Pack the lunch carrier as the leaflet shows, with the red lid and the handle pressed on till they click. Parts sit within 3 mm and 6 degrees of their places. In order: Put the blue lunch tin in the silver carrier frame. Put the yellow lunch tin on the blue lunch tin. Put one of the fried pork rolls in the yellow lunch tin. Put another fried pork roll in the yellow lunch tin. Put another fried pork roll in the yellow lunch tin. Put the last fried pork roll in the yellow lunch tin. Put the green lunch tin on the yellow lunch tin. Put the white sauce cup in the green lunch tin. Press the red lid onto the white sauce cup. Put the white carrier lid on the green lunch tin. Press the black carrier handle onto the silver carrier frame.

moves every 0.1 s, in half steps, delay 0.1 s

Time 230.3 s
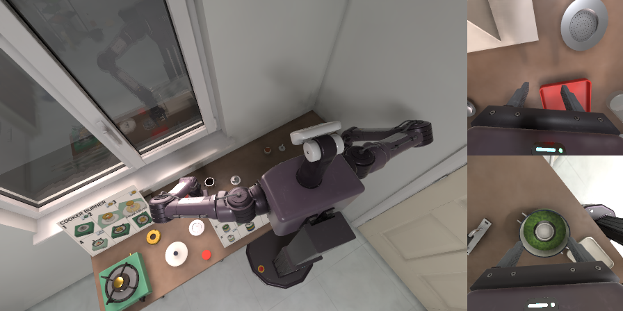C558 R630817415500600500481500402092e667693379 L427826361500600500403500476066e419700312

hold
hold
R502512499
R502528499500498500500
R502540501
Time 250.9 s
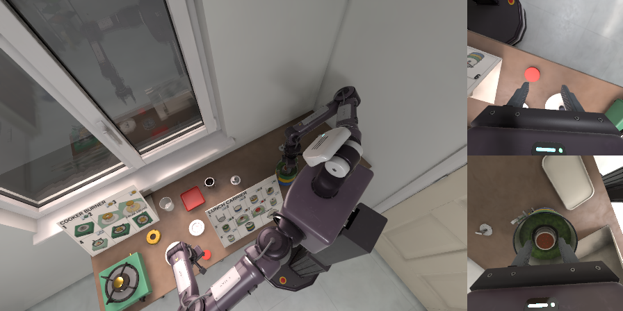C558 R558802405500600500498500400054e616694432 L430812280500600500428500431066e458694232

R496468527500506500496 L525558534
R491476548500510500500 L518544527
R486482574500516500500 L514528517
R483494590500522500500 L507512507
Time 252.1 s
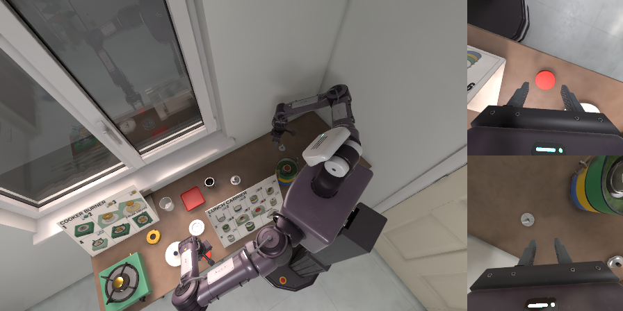C558 R547807454500600499460499408038e605694435 L435827289500600500428500431066e453701242

R481542572500514500500
R487532552501510501500
R493520535501506501503
R497508517
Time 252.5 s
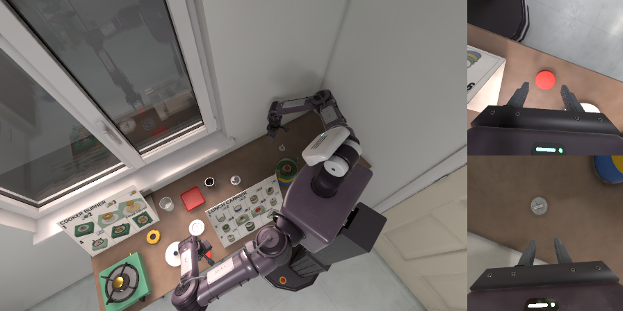C558 R543817469500600499450499413038e592701436 L435827289500600500428500431066e453701242

hold
R504498499503500500497
hold
hold
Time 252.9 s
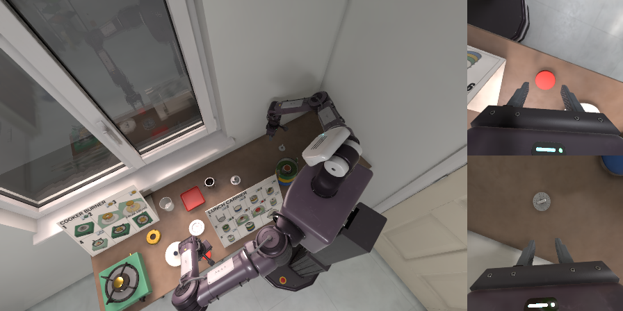C558 R542818472500600500450500414041e590702435 L435827289500600500428500431066e453701242

hold
hold
hold
L503510500
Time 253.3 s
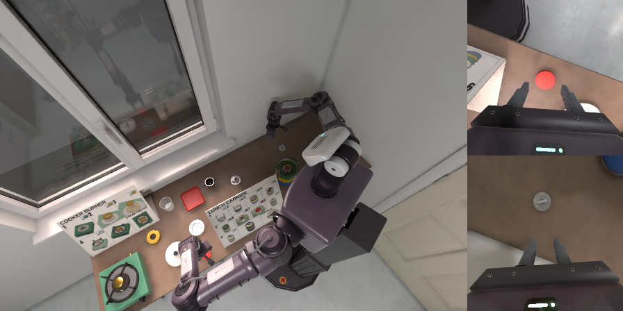C558 R542818472500600500449500414035e590702435 L435827289500600500428500431066e453701242

L501524501e491512523
R501498499 L500536500e489516531
L500542500
L501536499
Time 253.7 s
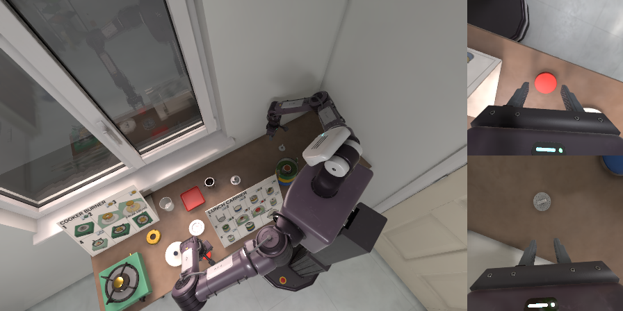C558 R542818472500600500449500414035e590702435 L435833289501600500428500431066e451703245

L501522499500498500460
L501512499501498501460
L501504499501500501460
hold
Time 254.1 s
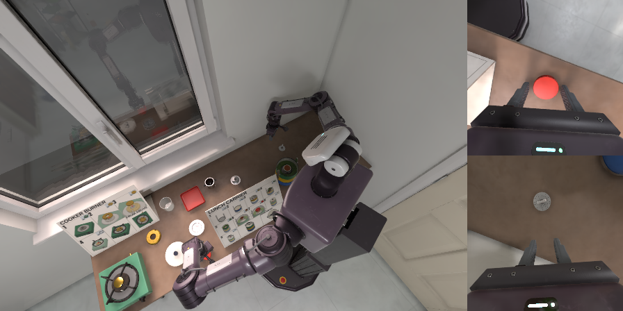C558 R542818472500600500449500414035e590702435 L435838289500600500428500430058e451706249

L501498499500500500460
L501500499500500500490
L501500499500500500490
L501498499500500500490
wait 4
L501482499
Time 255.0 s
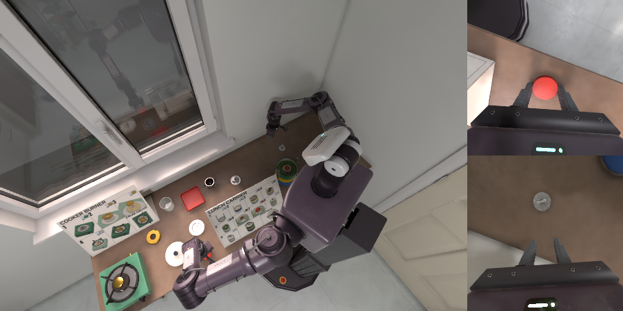C558 R542818472500600500449500414035e590702435 L435838289500600500428500430051e451706249

L500464500
L494460508
L489462520500502500500
L476458541500504500500
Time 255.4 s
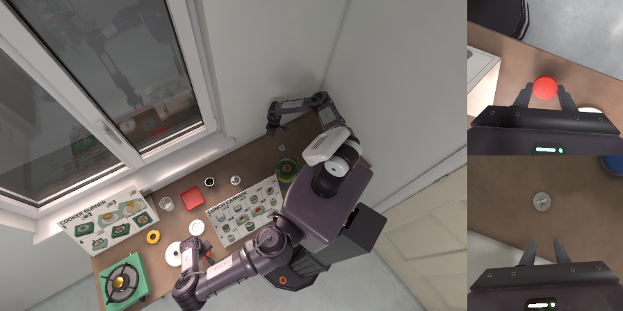C558 R542818472500600500449500414035e590702435 L434831290500600500428500430051e451703246

L465452558500504500500e483490537
L460446573500504500500e479486549
L460440582499506501500
L466438585499508499500
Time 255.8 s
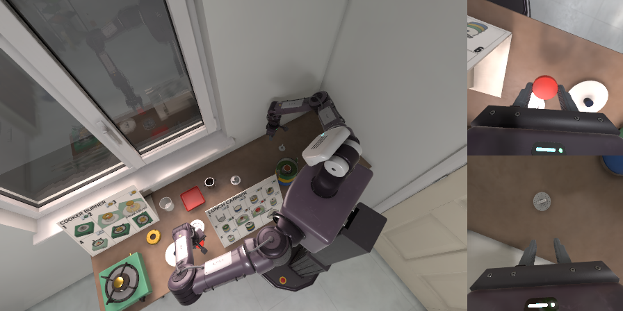C558 R542818472500600500450500414035e590702435 L426820304500600501426500433051e448700251

L473438586500508500500
L484438589500508500500
L498440589500510500500
L518442589500512500500e490482569
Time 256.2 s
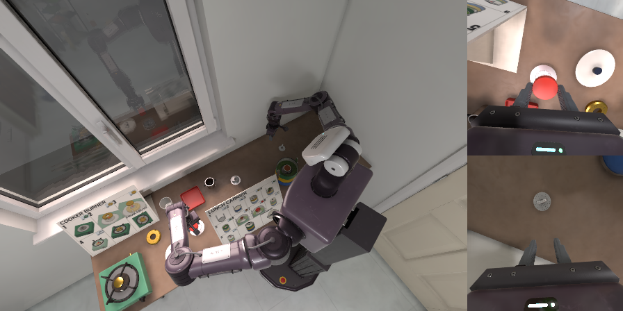C558 R542818472500600500449500414035e590702435 L420807324501600500422501438051e445698264

L535444586500512500500e493478569
L556452579500512500500
L573462574500512500500
L583472564500512500500
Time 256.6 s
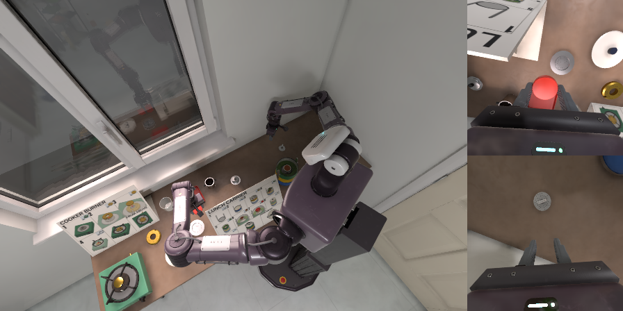C558 R542818472500600500449500414035e590702435 L429795343500600500416500446051e443693276

L589478558500512500500
L593486557500512500500e507498564
Re489500500 L595490558500512500500
L593492560501512499500
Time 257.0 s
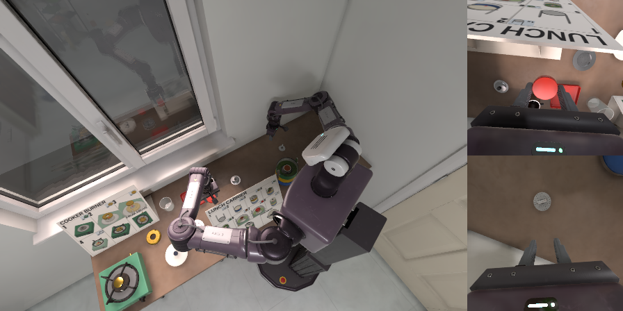C558 R542818472500600500449500414035e590702435 L449792357500600500411500454051e444693287

L592494561501512499500
L581498558500512500500
L569498555500510500500
L552500544501506499500
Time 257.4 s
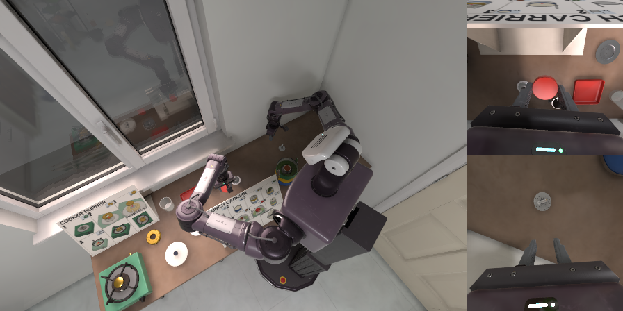C558 R542818472500600500449500414035e590702435 L468790371500600500408500462051e448694303

L532500530503504500500
L516498513
L504498499500502500500
L499498496
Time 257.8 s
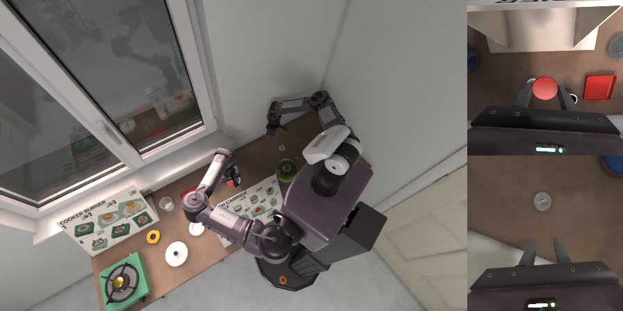C558 R542818472500600500449500414035e590701435 L474791377500600500407500464051e452696311

hold
B500500499
B500499493
B500497480
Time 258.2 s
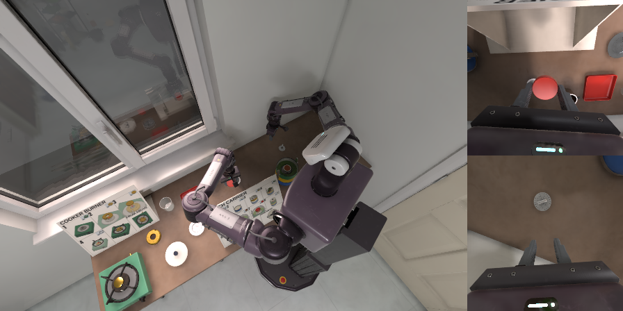C558 R543818472500600500449500414035e590702435 L474791377500600500406500465051e452695312

L503498497 B500494466
B499492453
B499490443
B499489435
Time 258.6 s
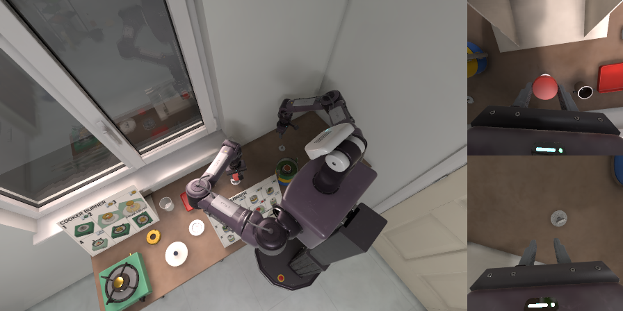C558 R564818476500600500440500420035e604702434 L485791390501600500403501476051e454695324

B499488430
B499488428
B499489430
B499489434
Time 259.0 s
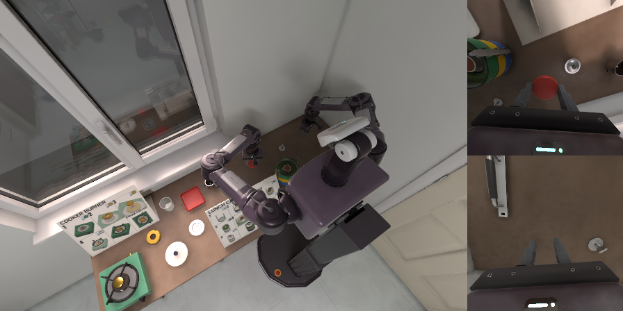C558 R605818476500600500424500435035e634701428 L509791409500600500400500498051e464695351

B499490440
B499492450
B499494462
B500496476
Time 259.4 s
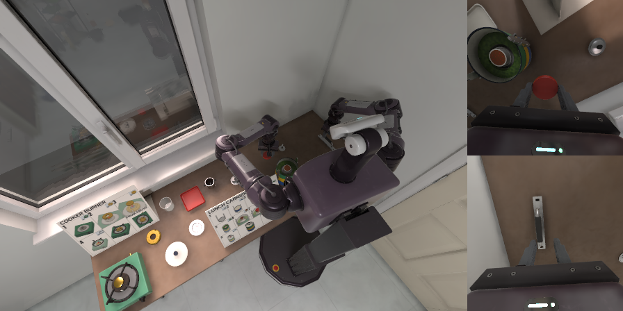C558 R636818470500600500414500449035e658701416 L530791421500600500401500515051e477695372

B500498490
hold
hold
hold
